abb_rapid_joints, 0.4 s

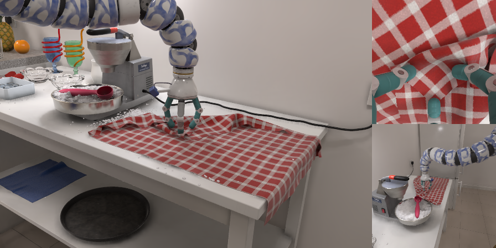R joints 49 5 -28 18 -54 -32 -66, 666 -354 25, 0 0 -100, 86 51 0, 52, tips 0 -34 147, 30 17 147, -29 17 146. Torso joints 825. Camera -137 -893 406, 78 51 -36, 56 -83 3
MoveAbsJ [49.4,5.0,-28.0,18.4,-53.8,-31.8,-66.2], vmax, fine, tool0;
g_MoveTo 52.1;
Set_thumb [0.0,-34.1,146.5];
Set_index [29.5,17.2,146.9];
Set_middle [-29.3,17.1,146.5];
Set_torso [824.8];

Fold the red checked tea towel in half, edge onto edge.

MoveAbsJ [49.7,4.9,-27.8,18.2,-53.2,-31.5,-66.1], vmax, fine, tool0;
g_MoveTo 52.0;
Set_thumb [0.0,-34.2,146.5];
Set_index [29.6,17.3,146.8];
Set_middle [-29.4,17.1,146.4];
